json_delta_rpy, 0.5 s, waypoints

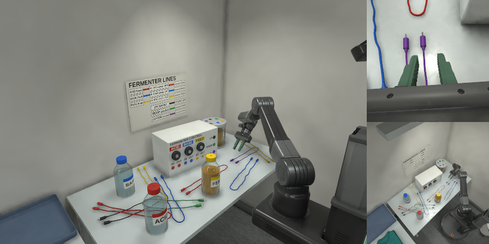R 565 -330 827, 0 71 -71, 100 0 1, 30. Base. Camera -231 882 1537, 70 -63 -33, -67 -74 -3

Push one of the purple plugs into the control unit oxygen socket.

{"arm": {"position": {"x": -8.8, "y": 61.9, "z": -50.2}, "rotation": {"roll": 0.1, "pitch": 0.1, "yaw": 0.5}}, "base": {"forward": -0.1, "left": 0.0, "turn_left": 0.0}}
